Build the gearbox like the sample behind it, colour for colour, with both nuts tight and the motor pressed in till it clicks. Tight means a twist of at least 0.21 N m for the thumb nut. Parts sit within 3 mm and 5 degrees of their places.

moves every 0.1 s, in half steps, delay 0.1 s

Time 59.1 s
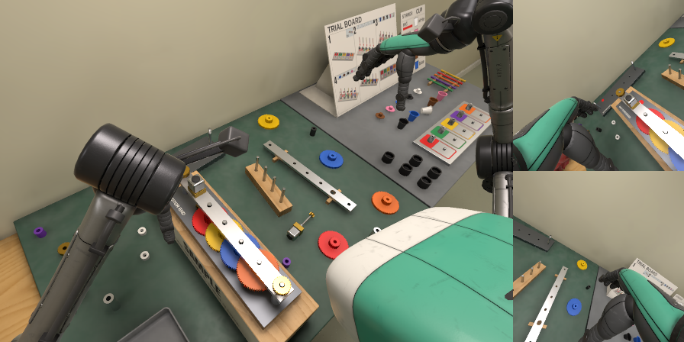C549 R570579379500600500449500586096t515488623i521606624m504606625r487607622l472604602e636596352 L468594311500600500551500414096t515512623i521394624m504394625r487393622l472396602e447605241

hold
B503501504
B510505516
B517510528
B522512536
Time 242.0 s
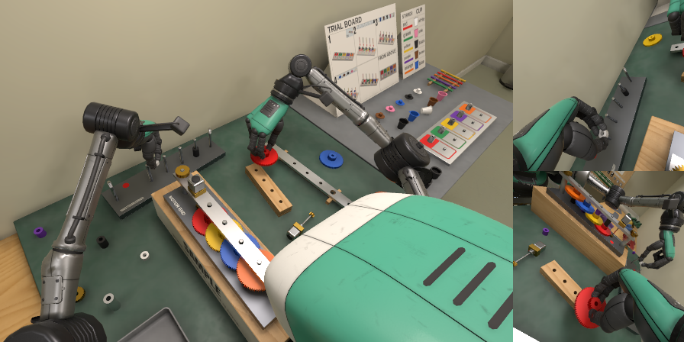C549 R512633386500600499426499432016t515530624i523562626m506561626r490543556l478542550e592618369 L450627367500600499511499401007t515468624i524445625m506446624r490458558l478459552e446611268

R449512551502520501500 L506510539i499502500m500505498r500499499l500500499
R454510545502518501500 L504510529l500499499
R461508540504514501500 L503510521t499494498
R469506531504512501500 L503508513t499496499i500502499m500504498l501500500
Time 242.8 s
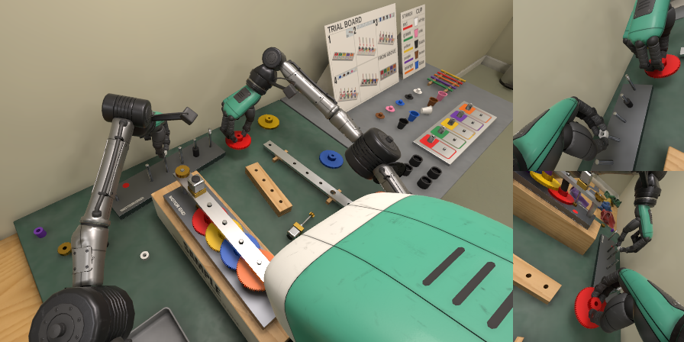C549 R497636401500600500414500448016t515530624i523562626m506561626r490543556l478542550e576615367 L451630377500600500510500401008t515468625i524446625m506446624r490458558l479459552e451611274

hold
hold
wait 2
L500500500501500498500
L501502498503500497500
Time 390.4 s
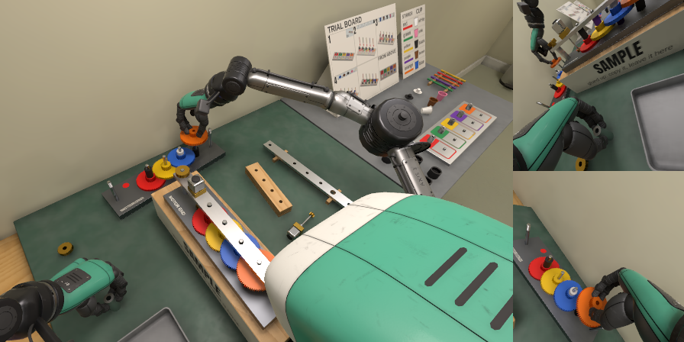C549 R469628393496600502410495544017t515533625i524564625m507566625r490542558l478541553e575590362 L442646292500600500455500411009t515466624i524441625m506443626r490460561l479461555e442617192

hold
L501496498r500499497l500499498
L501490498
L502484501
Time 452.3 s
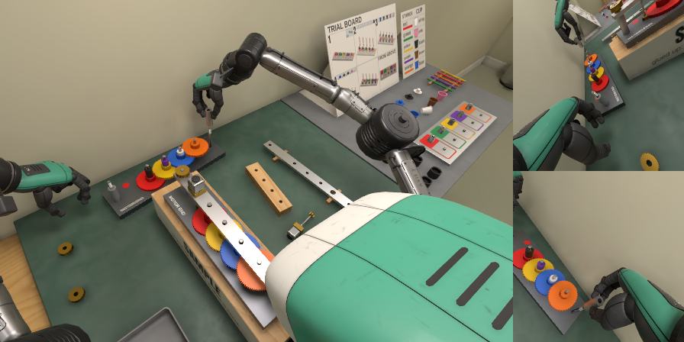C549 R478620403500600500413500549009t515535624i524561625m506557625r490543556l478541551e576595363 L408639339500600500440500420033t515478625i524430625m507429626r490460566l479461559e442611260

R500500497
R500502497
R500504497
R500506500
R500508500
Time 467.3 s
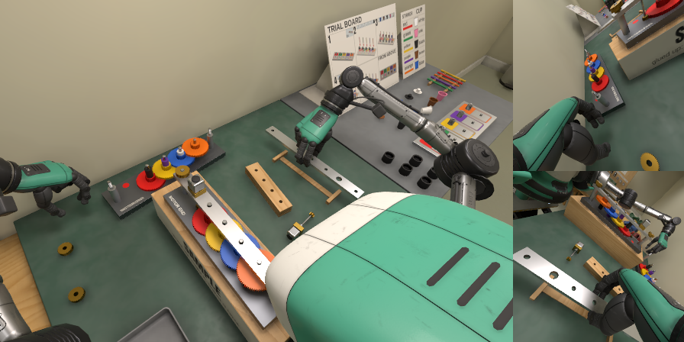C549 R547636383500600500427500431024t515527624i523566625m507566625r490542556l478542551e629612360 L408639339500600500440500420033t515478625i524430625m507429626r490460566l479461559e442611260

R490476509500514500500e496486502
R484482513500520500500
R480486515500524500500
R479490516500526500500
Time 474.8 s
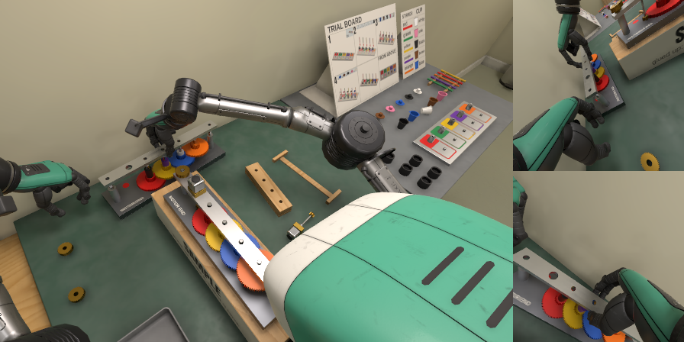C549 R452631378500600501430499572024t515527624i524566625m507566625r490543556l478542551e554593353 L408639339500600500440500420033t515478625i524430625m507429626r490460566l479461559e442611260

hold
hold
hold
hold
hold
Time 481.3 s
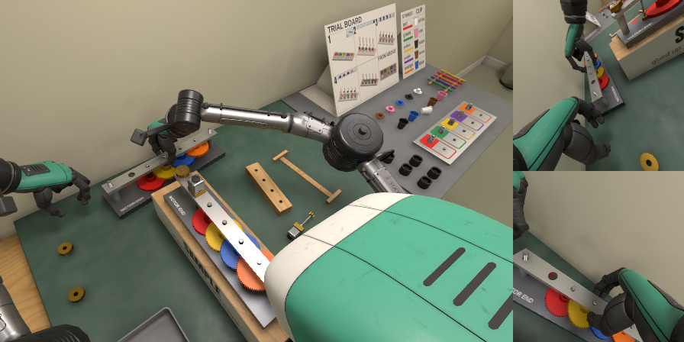C549 R452637378499600499430500571029t516524624i524567625m507568625r490543556l478542551e555596355 L408639339500600500440500420033t515478625i524430625m507429626r490460566l479461559e442611260

Rt500498500i500503500m500503500
Rt500492500i500508500m500508500r500499504l500499503
Rt500492500i500508500m500508500r500499503
Rt500494500r500498507l501498506
Rt500498500m500503500r500499504l500499504
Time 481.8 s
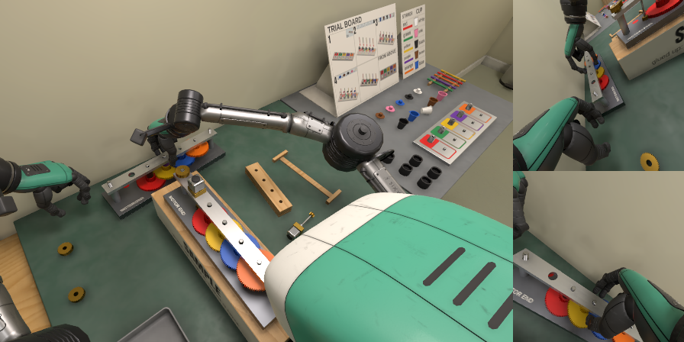C549 R452637378499600499430500572041t515518625i524574626m507574625r490542558l478541553e555596355 L408639339500600500440500420033t515478625i524430625m507429626r490460566l479461559e442611260

Rl500500503
Rr500500502l500500502
Rr500500502
hold
R501498498r500500502l500500501 Lt500503500i500496500m500496500
R501492498 L501498496500498500500t500507500i500492500m500492500
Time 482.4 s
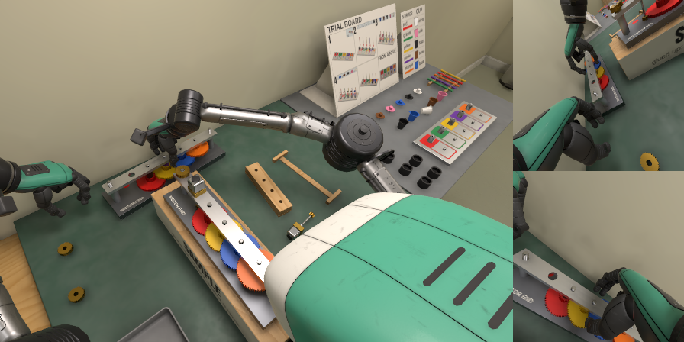C549 R452637378499600499430500572046t515516624i524577625m507577625r490541564l478540558e555596355 L408639339500600500440500420033t515478625i524430625m507429626r490460566l479461559e442611260

R503482500l500499501 L501500490500492500500
R501470498 L500502484500486500500
R503462503500498500500 L499502479501480498500
R509458508501494498500 L499500473501474498500
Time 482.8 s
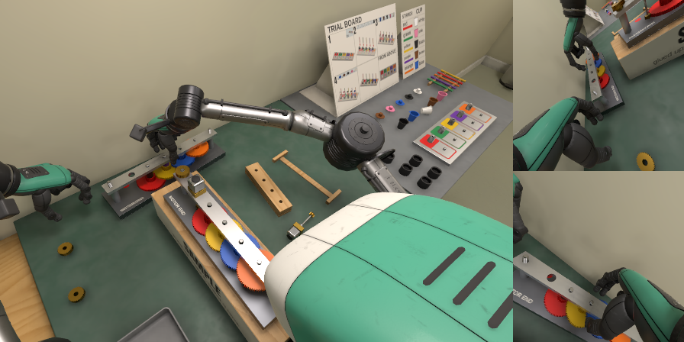C549 R452632378499600499430500571046t515516624i524577625m507577625r490541565l478539559e555594354 L408639336500600499446499416047t515484625i524422625m507422626r490460566l479461559e438614252

R520460514501490498500e517482504 L498500467500468500500
R529470524500486500500 L498500465500466500500
R539480535500480500500 L498504465500466500500
R544486541500476500500 L498502465500464500500
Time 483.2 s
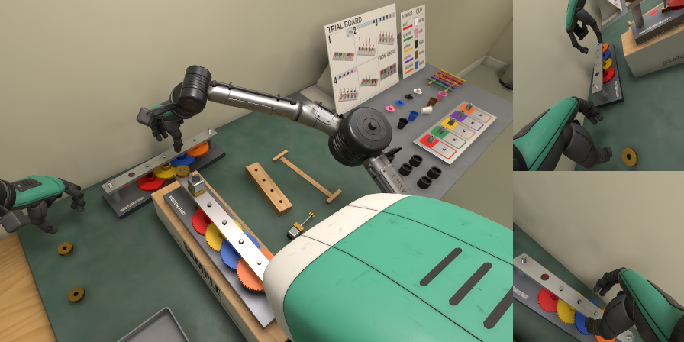C549 R456626381499600499425500566046t515516624i524577625m507577625r490541565l478539559e559592355 L408639330500600500465500406047t515484625i524422625m507422626r490460566l479461559e435617240

R547492544500476500500 L498502465500464500500
R548494543500476500500 L500502466501468498500
R543496536500478500500e537508518 L499506470501472498500
R535498529501482498500 L499514479500480500500
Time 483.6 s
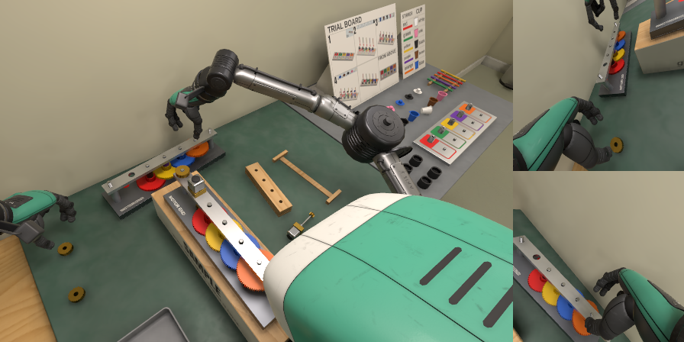C549 R466623390500600499414500552046t515516624i524577625m507577625r490541565l478539559e568595361 L407640323500600500491500400047t515484625i524422625m507422626r490460566l479461559e434619227

R526498522501486498500 L500520487500488500500
R516502516500490500500 L499522494
R508500509 L498516499
L500506500
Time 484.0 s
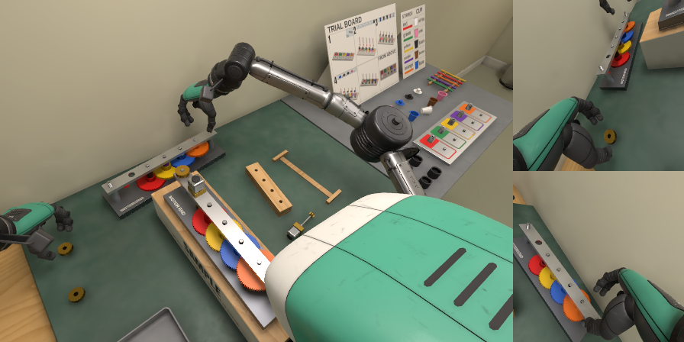C549 R472623396500600500409500541046t515516624i524577625m507577625r490541565l478539559e573597363 L407644320500600500501500400048t515484625i524422625m507422626r490460566l479461559e434620221

L501500498
hold
hold
R500500500 L502506501
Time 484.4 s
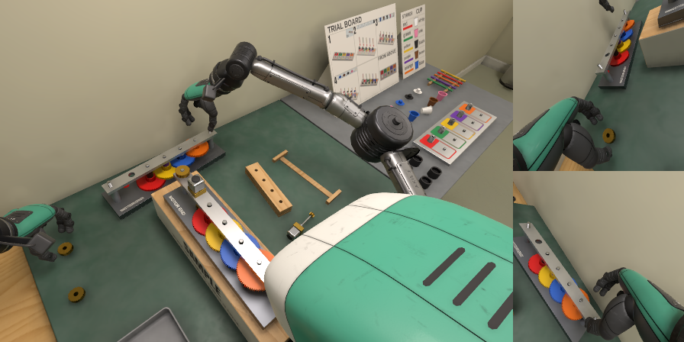C549 R472623396500600500409500541046t515516624i524577625m507577625r490541565l478539559e573596363 L407645320500600500501500400048t515484625i524422625m507422626r490460566l479461559e434620220

L502512501
L502516501
L503518500
L503520500
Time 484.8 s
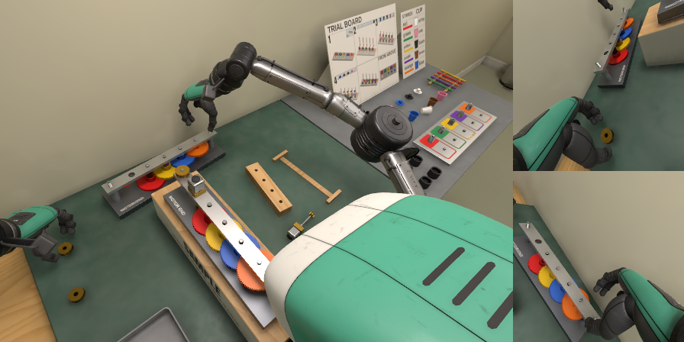C549 R472623396500600500409500541046t515516624i524577625m507577625r490541565l478539559e573597363 L407647320500600500501500400048t515484625i524422625m507422626r490460566l479461559e434621220

L500518500
L498512499
L500508497
L501504498
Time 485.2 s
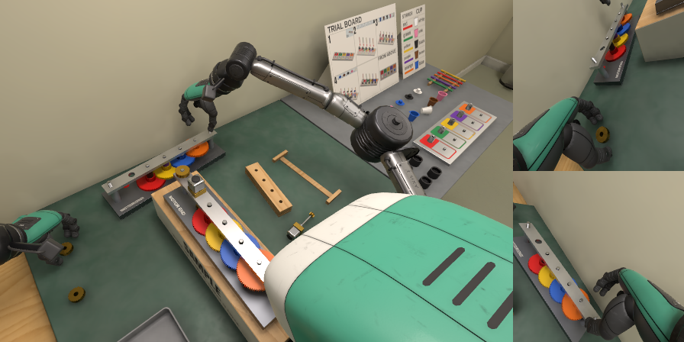C549 R472623396500600500409500541046t515516624i524577625m507577625r490541565l478539559e573597363 L408651320500600500501500400048t515484625i524422625m507422626r490460566l479461559e434622219

L500502500
hold
hold
hold
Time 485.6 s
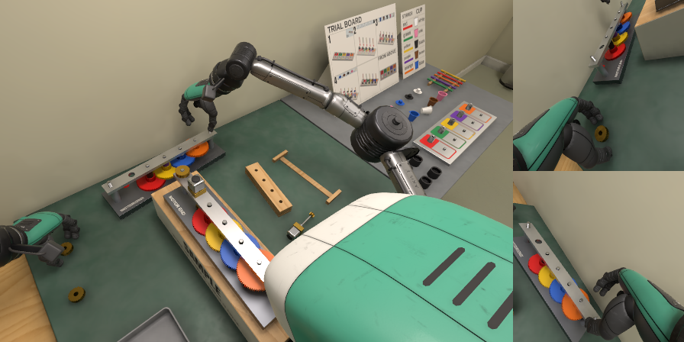C549 R472623396500600500409500541046t515516624i524577625m507577625r490541565l478539559e573596363 L408652320500600500501500400048t515484625i524422625m507422626r490460566l479461559e434622219

Lt500492500i500505500m500506500
hold
Lt500492500i500505500m500506500
Lt500494499i500505500m500506499
Lt500494499i500505500m500506499
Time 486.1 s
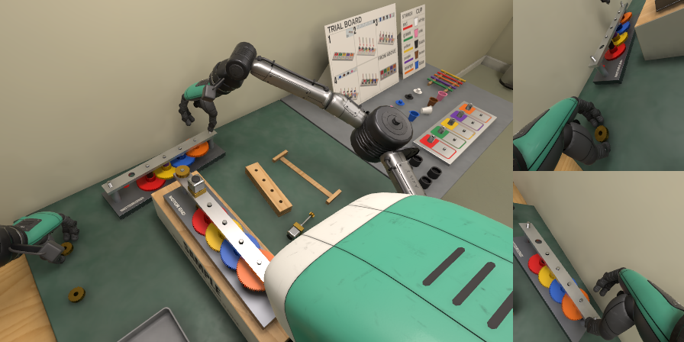C549 R472623396500600500409500541046t515516624i524577625m507577625r490541565l478539559e573596363 L408652320500600500501500400034t515476625i524427625m507428626r490460566l479461559e434622219

Li500505500m500506500
Lt500497500i500505500m500504500
Lt500497500i500505500m500504500
Lt500502500i500505500m499500500
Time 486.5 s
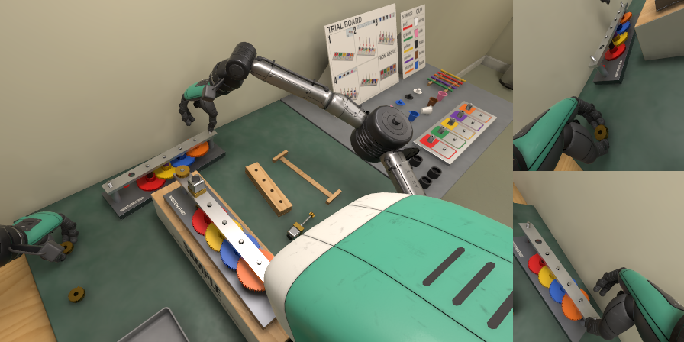C549 R472623396500600500409500541046t515516624i524577625m507577625r490541565l478539559e573596363 L408652320500600500501500400023t515472624i524434625m507434625r490460566l479461559e434622219

Li500505500m500499500
Lt500494499i499502499m500503499r500499499
Lt501486497i499503499m500506498r500500497l500500498
Lt501487497i499501499m500505498
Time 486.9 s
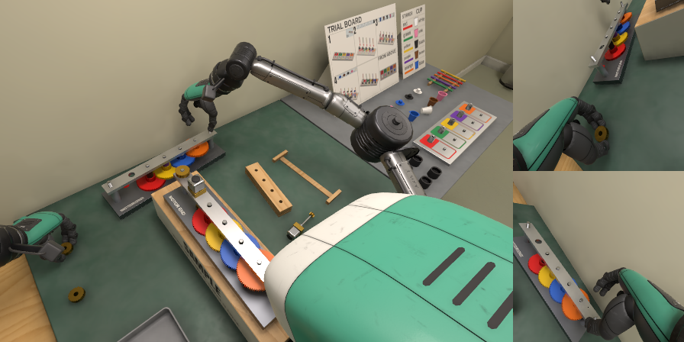C549 R472623396500600500409500541046t515516624i524577625m507577625r490541565l478539559e573597363 L408652320500600500501500400022t515472624i524436625m506435625r490460565l479461559e434622219

Lt501491498i500503499m500504499r500500497l501500497
Lt501491498i499504499r500500497
Lt501490497i499506498m500506498r500500497l501499497
Lt501489497r500500497
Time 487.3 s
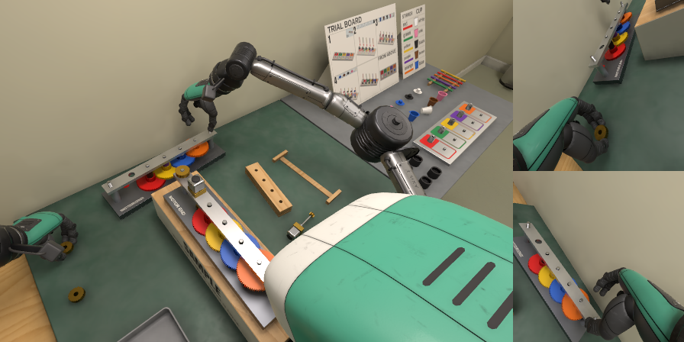C549 R472623396500600500409500541046t515516624i524577625m507577625r490541565l478539559e573596363 L408652320500600500501500400021t515471624i524435625m507434625r490460562l480461556e434622219

Lt501488497i499507498m499507497r500500497l500500498
Lr500499497l500500498
L500496500t501487497l500500498
L501494498m500507498r500499498
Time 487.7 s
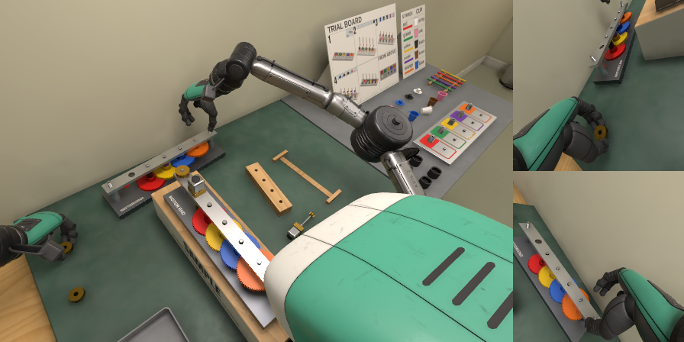C549 R472623396500600500409500541046t515516624i524577625m507577625r490541565l478539559e573597363 L407652320500600500501500400020t515471624i524436625m506435625r490460558l479460553e434622219

L501490498t501486496r500499498l500499499
L501486498l500499499
L500484500r499499499
L500486500t501486496i499507498r499499499l500499499
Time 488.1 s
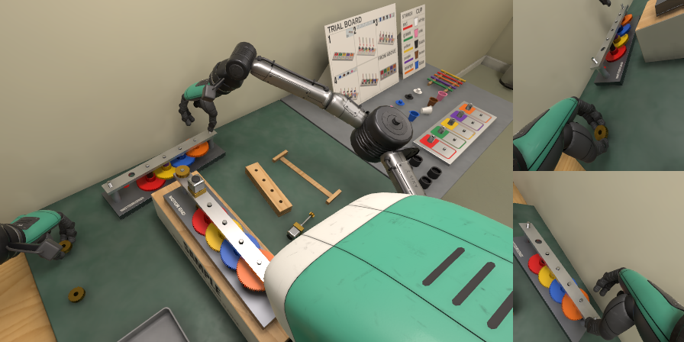C549 R472623396500600500409500541046t515516624i524577625m507577625r490541565l478539559e573596363 L408650320500600500501500400020t515470624i524436625m506435625r490459557l479459552e434622219

L502484501t501485496m500508497
L502474501
L505462507500498500500t502485495i499508498r500499500e498482512
L510454516500496500500t502484495
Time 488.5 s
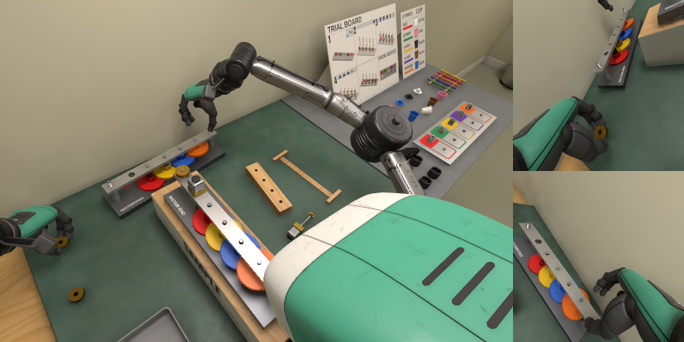C549 R472623396500600500409500541046t515516624i524577625m507577625r490541565l478539559e573596363 L408644320500600500502500400020t515470624i524436625m506435625r490458556l478458551e434620221

L518448528499496502500
L529446540499494502500m500509497
L537444549500492500500
L537446552500492500500
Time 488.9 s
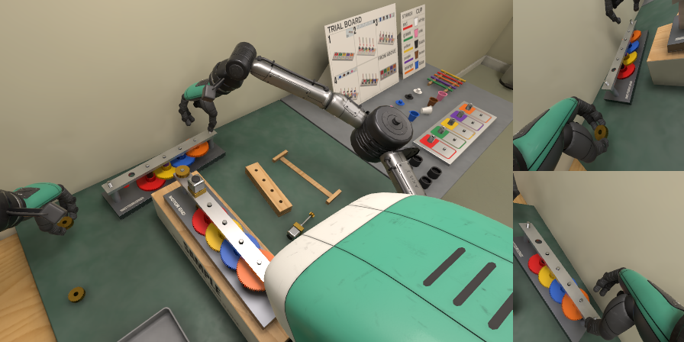C549 R472623396500600500409500541046t515516624i524577625m507577625r490541565l478539559e573596363 L413634327500600500505500400020t515470624i524436625m506435625r490457556l478458551e434617227

L538450555500492500500
L541456557500492500500
L544466560500490500500e511474553
L548478564502490501500
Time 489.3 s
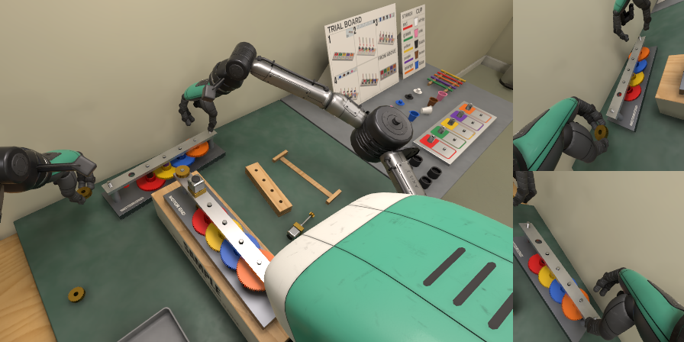C549 R472623396500600500409500541046t515516624i524577625m507577625r490541565l478539559e573596363 L421624339500600500512499401020t515470624i524436625m506435625r490457556l478458551e435612239

L553488565502492501500
L553494565502492501500
L552498562500490500500
L551498564500490500500e526482553
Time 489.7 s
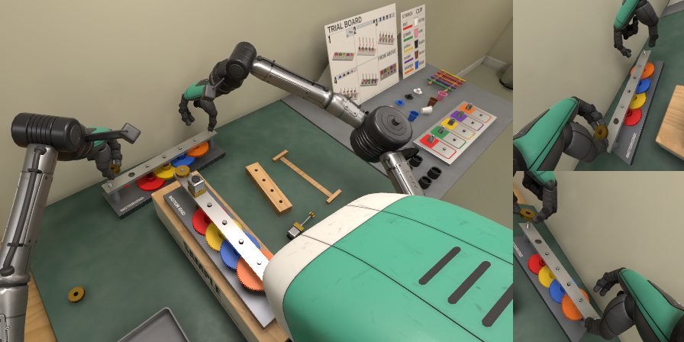C549 R472623396500600500409500541046t515516624i524577625m507577625r490541565l478539559e573597363 L434622355500600500520500402020t515470624i524436625m506435625r490457556l478458551e440607255

L551500564502492501500
L551502561502492501500
L543512551500492500500
L529520537502494501500
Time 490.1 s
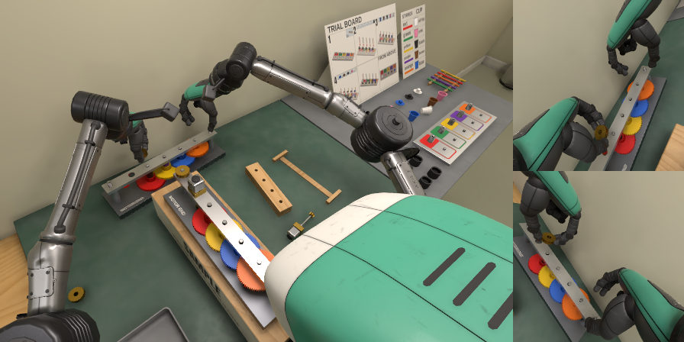C549 R472623396500600500409500541046t515516624i524577625m507577625r490541565l478539559e573597363 L444623368500600499526499403020t515470624i524436625m506435625r490457556l478458551e446605266

L516528521
L509532508
L503530500
L500520500
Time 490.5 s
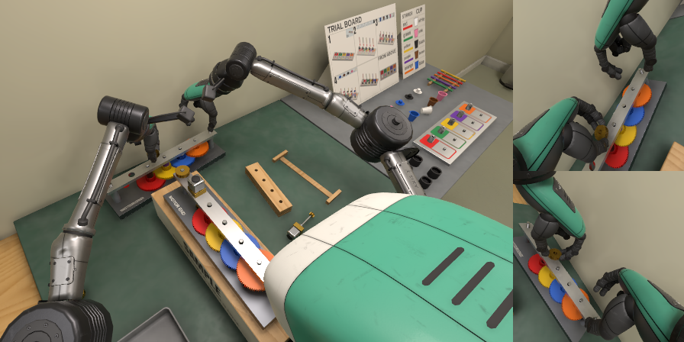C549 R472623396500600500409500541046t515516624i524577625m507577625r490541565l478539559e573597363 L447629371500600500527500404020t515470624i524436625m506435625r490457556l478458551e447607268

L500510500
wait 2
L501498498
hold
L501500498
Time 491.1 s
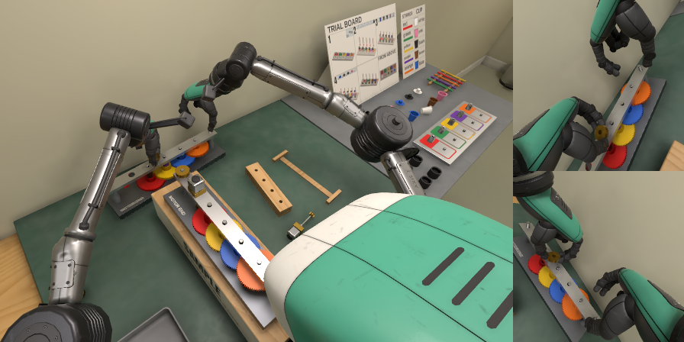C549 R472623396500600500409500541046t515516624i524577625m507577625r490541565l478539559e573597363 L447631371500600500527500404020t515470624i524436625m506435625r490457556l478458551e446609267

L500504500
L500504500
L501504498
L501504498
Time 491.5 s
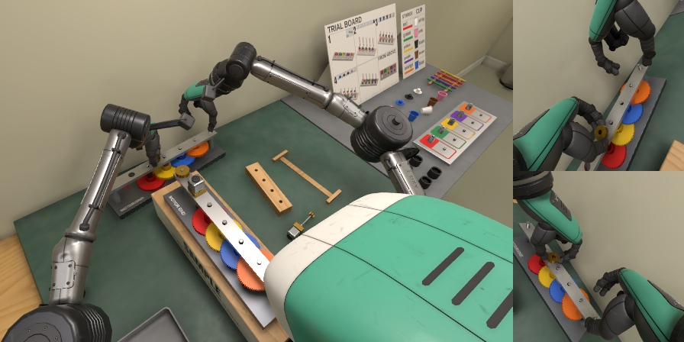C549 R472623396500600500409500541046t515516624i524577625m507577625r490541565l478539559e573597363 L447632371500600500527500404020t515470624i524436625m506435625r490457556l478458551e446609267

hold
L501500498
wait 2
L500500500t501488497i499506498m500507497
Lt500496499i500502499m500502499
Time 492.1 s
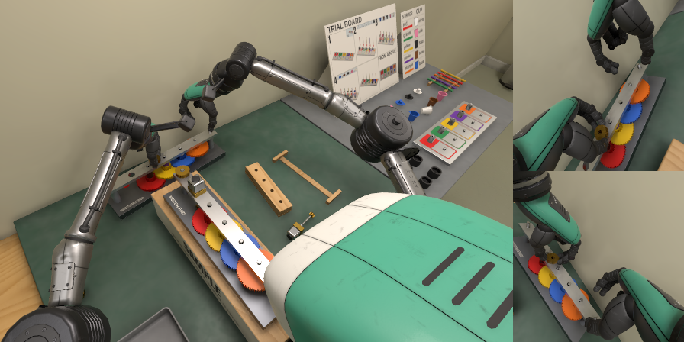C549 R472623396500600500409500541046t515516624i524577625m507577625r490541565l478539559e573597363 L447633371500600500527500404020t515470624i524436625m506435625r490457556l478458551e446610267

Lt500501500i500499500m500499500
Lt500501500i500498500m500498500
Lt500501500i500498500m500498500
Lt500502500i500497500m500498500
Lt500506500i500495500m500495500r500501501l500501501
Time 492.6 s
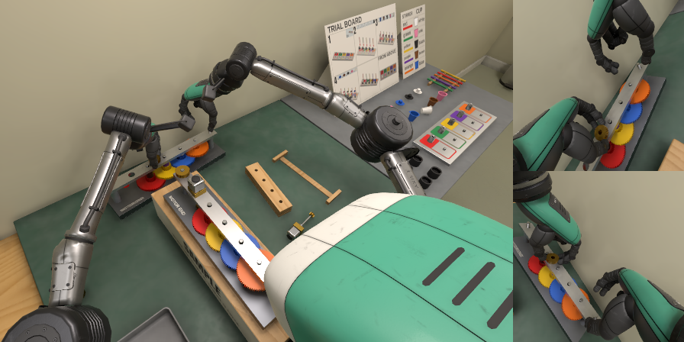C549 R472623396500600500409500541046t515516624i524577625m507577625r490541565l478539559e573597363 L447633371500600500527500404024t515472624i524434625m507433625r490457556l478458551e446610267

Lt500511500i499490500m500491500r500501504l501502503
Lt500509500l501502505
Lr500501507l500501503
Ll500500502
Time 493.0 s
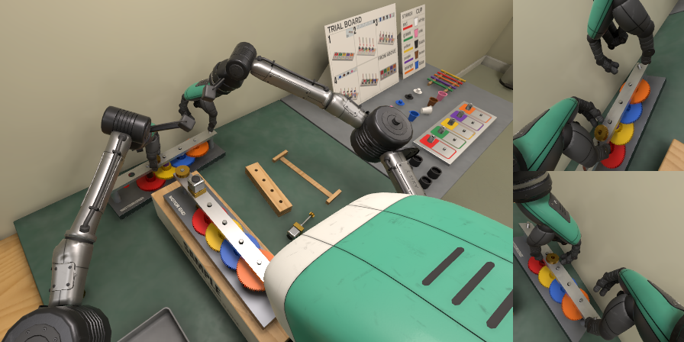C549 R472623396500600500409500541046t515516624i524577625m507577625r490541565l478539559e573597363 L447633371500600500527500404043t515482624i524424625m507424625r490459560l479461555e446610267

Lr500501505l500500502
Lr500500502
Lr500500502
Ll500500502
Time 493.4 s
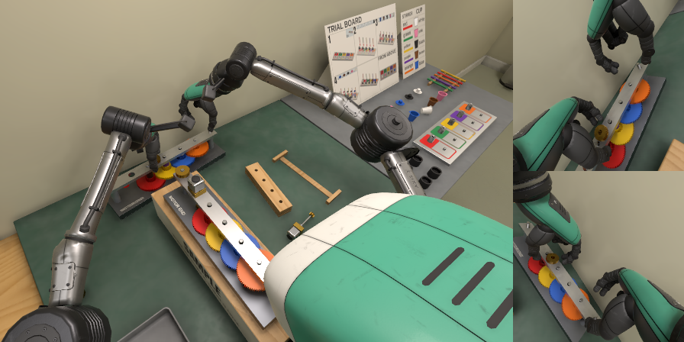C549 R472623396500600500409500541046t515516624i524577625m507577625r490541565l478539559e573597363 L447633371500600500527500404045t515483624i524423625m507424625r490459566l478461558e446610267

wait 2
L501492498l501500501
L501486498
L498474499
L497462495e504476501
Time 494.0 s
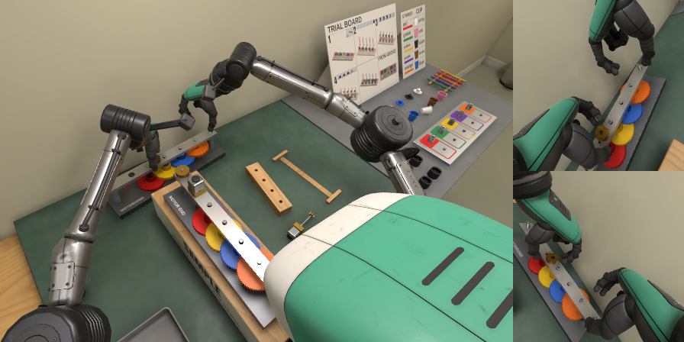C549 R472623396500600500409500541046t515516624i524577625m507577625r490541565l478539559e573597363 L447631371500600500527500404045t515483624i524423625m507424625r490459566l479461559e446608267

L490458484
L480462471
L470476452
L460488435
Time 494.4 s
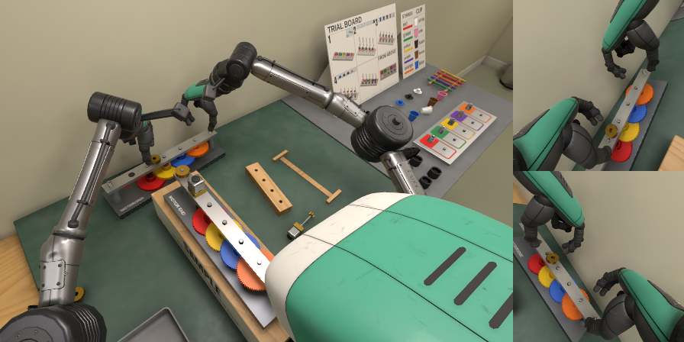C549 R473623396500600500409500541046t515516624i524577625m507577625r490541565l478539559e573596363 L445624368500600500527500404045t515483624i524423625m507424625r490459566l479461559e446605265

R495498496 L458494426
R494498492 L459496424498500499500
R487498487 L459494424e477504431
R481498482500502500500 L457494423
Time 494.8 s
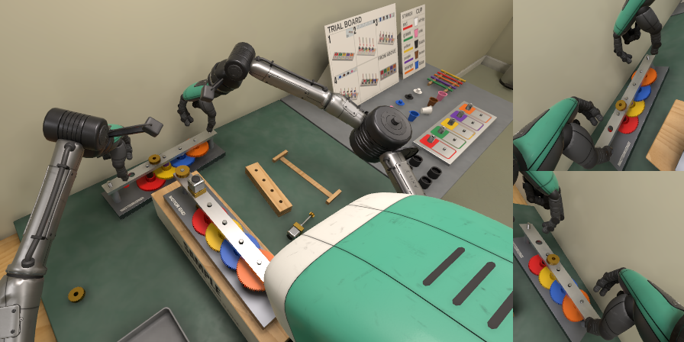C549 R472623395500600500409500541046t515516624i524577625m507577625r490541565l478539559e572596363 L436622353500600500527501404045t515483624i524423625m507424625r490459566l479461559e439608252

R475500474500504500500 L459494421
R470502470500506500500 L463500422
R466502469 L472506422
R464500468500504500500 L479514422
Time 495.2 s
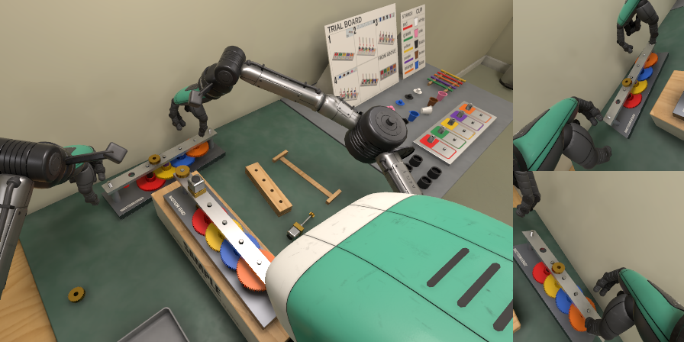C549 R466624390500600500410500544046t515516624i524577625m507577625r490541565l478539559e568596361 L427621336500600500527501404045t515483624i524423625m507424625r490459566l479461559e435609236

R466500466500504500500 L488520420
R467500467502504501500 L494526420
R469500469502506501500 L498530421
R467500470500506500500e471486478 L499532423
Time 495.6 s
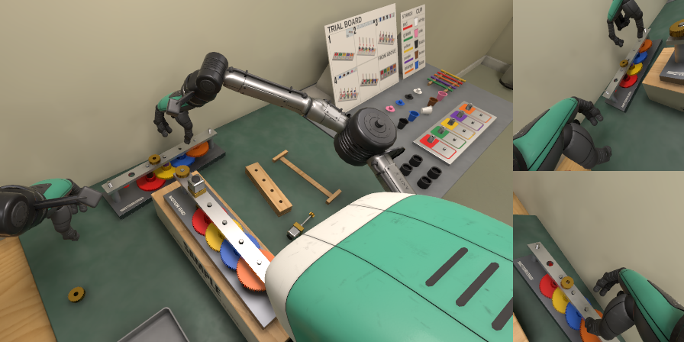C549 R458624382500600500412500547046t515516624i524577625m507577625r490541565l478539559e560595357 L423627316499600500527501404045t515483624i524423625m507424625r490459566l479461559e435614214

R467500467500504500500 L500532422
R469500466500504500500 L499534423
R469500466500504500500 L499540439
R472504471500504500500 L501546459
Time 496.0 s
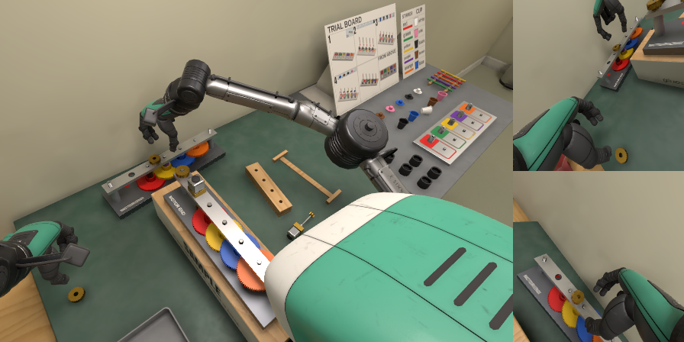C549 R451624376500600500413500550046t515516624i524577625m507577625r490541565l478539559e555593354 L423633302499600500527500404045t515483624i524423625m507424625r490459566l479461559e439616200

R478512482 L499546479
R488516493502502501500 L499540492
R495514496 L500528497
R500510500 L501516498
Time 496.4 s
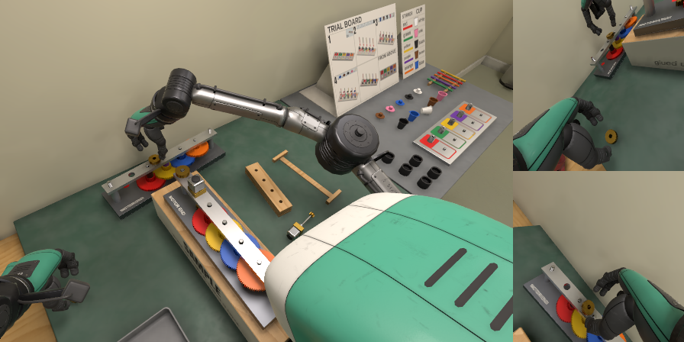C549 R446626372500600500414500552046t515516624i524577625m507577625r490541565l478539559e551594351 L423643296500600500527500404045t515483624i524423625m507424625r490459566l479461559e443616192

R502506501 L501506498
hold
L500500500
hold
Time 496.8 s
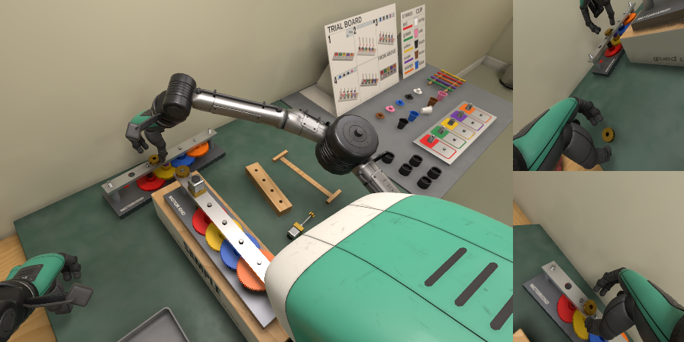C549 R446628372500600500414500552046t515516624i524577625m507577625r490541565l478539559e551595351 L423645295500600500527500404045t515483624i524423625m507424625r490459566l479461559e443616191

hold
R503504500 L502506501
R506510499 L503512500
R504514498 L503516500
R501514498 L500518500
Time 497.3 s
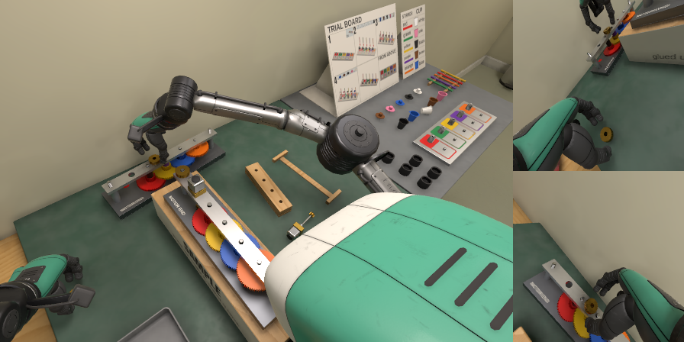C549 R447630372500600500414500552046t515516624i524577625m507577625r490541565l478539559e552595352 L423647296500600500527500404045t515483624i524423625m507424625r490459566l479461559e443617191

R500512500 L500518500
R500512500 L500516500
R501508498 L500512500
R501504498 L500508500
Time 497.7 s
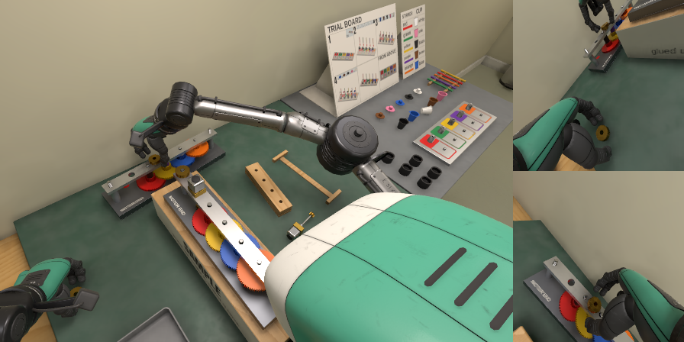C549 R447633372500600500414500552046t515516624i524577625m507577625r490541565l478539559e552596353 L423651296500600500527500404045t515483624i524423625m507424625r490459566l479461559e443617190

R500502500
R502502501 L500502500
hold
hold
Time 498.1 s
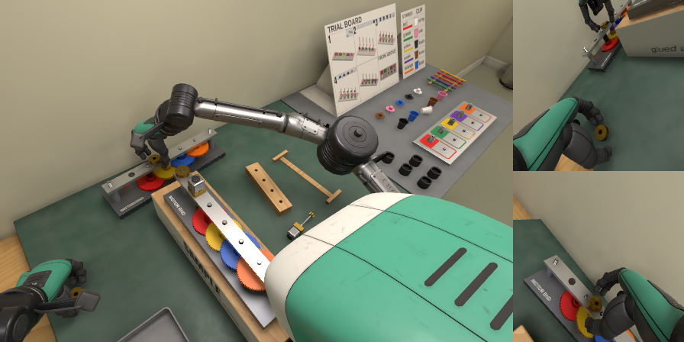C549 R447633372500600500414500552046t515516624i524577625m507577625r490541565l478539559e552597353 L423652296500600500527500404045t515483624i524423625m507424625r490459566l479461559e443617190

hold
Rt500505500i500495500m500495500 Lt500495500i500504500m500505500
hold
Rt500505500i500495500m500495500 Lt500495500i500504500m500505500
Rt500505500i500494500m500495500 Lt500496500i500504500m500505500
Ri500494500m500495500 Lt500496500i500504500m500505500
